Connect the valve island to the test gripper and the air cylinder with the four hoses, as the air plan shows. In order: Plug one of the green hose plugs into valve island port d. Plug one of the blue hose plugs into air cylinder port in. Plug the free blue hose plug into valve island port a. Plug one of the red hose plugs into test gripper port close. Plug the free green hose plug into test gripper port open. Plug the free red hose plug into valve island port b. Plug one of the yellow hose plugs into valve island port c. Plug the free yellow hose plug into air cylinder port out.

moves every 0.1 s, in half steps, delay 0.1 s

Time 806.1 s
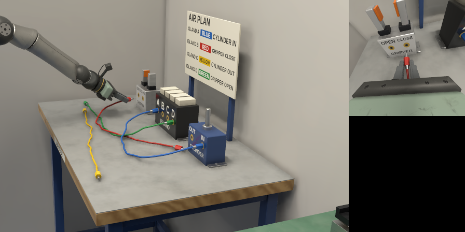C518 R456644735574554540540513409014e355563662

hold
hold
R510498503
R523498506
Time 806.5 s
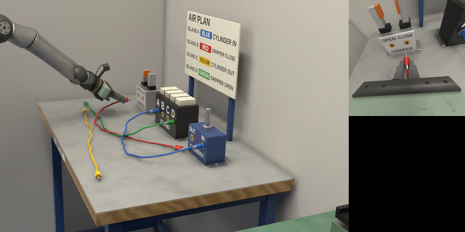C518 R455644735574554540540513409014e355562661

R533498511
R540494516e514532515
R538494516
R537496510
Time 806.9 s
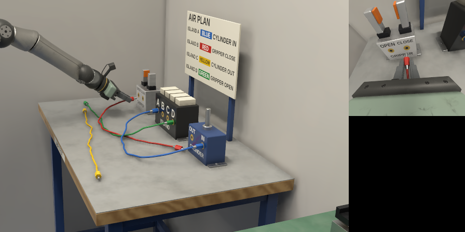C518 R461643737574554541540513409014e356567665

R527498511
R521498510
R517498506
R521498508
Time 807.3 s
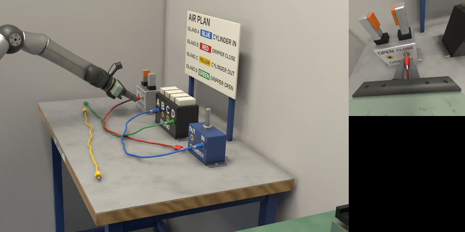C518 R467643739574554540540513409014e365571660

hold
R521498508
hold
hold
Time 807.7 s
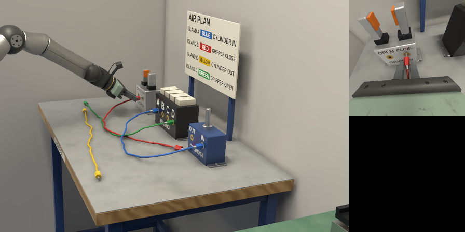C518 R467643739573555540540513409014e366571659

R515498506
R506498503
R492500497
R477498490
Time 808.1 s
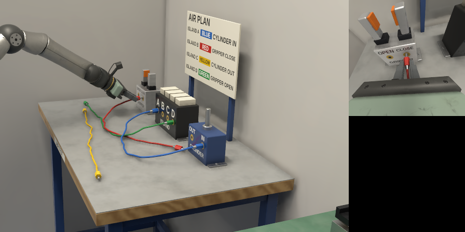C518 R467643739574554540540514409014e365570660

R460502486e441478530
R456504483e462470506
R460506484e490468483
R466504487e500474480
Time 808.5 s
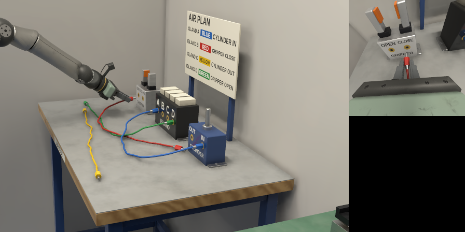C518 R459643736574554541540513409014e355566664

R477504494e501484488
Re500496496
hold
hold
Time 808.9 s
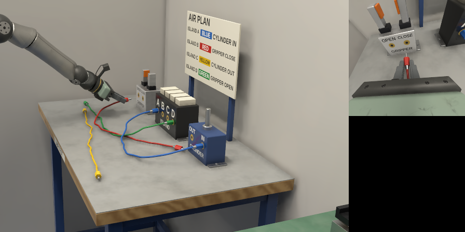C518 R455644735574554540540513409014e355562661

hold
hold
R510500503
R523498508
R533498511
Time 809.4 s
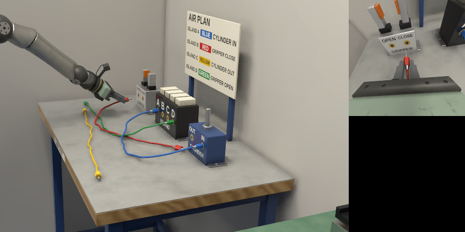C518 R456644735574554541540513409014e355563662

R538494516e514530515
R536496516e537524492
R535498510e546520479
R529498511e540520482
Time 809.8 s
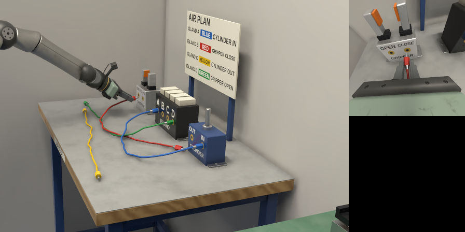C518 R463643738574554540540513409014e358568664

R521498510e531516485
R517500506e523514489
R519498508e517514494
R521500508e514514497
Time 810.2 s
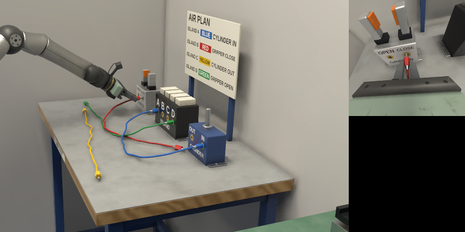C518 R467643739574555540540513409014e365571660

hold
hold
R513500507
R504500502
